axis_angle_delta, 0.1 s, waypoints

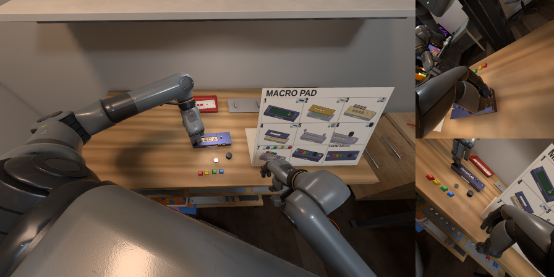R 370 -100 53, -5 -3 -100, 85 52 -5, 31, tips 17 23 123, 26 71 125, 6 71 125, -13 40 67. L 443 222 42, 7 -3 -100, 69 72 3, 7, tips 17 -35 124, 24 -58 125, 6 -59 125, -13 -42 57. Head 22 56. Camera 116 27 596, 52 21 -83, 37 -93 0

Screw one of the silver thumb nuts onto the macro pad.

right position: -0.1 0.1 0.0; rotation: 0.34 -0.24 -0.91 0.9; gripper: 3.1; thumb: 0.0 0.1 0.0; index: 0.0 0.0 0.0; middle: 0.0 0.0 0.0; ring: 0.0 0.0 0.0
left position: -0.1 -0.1 0.1; rotation: 0.42 -0.54 0.73 0.1; gripper: 0.0; thumb: -0.1 -0.5 -0.1; index: 0.0 0.2 0.0; middle: 0.0 0.2 -0.1; ring: 0.0 0.1 0.0
head: -0.4 0.0
